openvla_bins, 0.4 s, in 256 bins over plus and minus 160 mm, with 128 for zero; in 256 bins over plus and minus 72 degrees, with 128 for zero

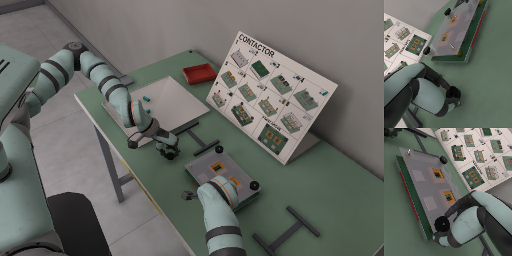R 90 209 825, 0 71 70, 48 -62 62, 21, tips 13 16 104, 13 63 105, 5 36 62. L -75 90 991, 1 71 71, -100 2 -1, 9, tips 14 -27 103, 12 -58 105, 6 -37 53. Base. Camera 1647, 0 -71 -70

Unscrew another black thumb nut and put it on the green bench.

128 128 128 128 128 128 68 128 128 128 128 128 128 128 128 128 128 131 131 128 129 129 0 126 138 135 126 118 137 128 128 128 128 128 128
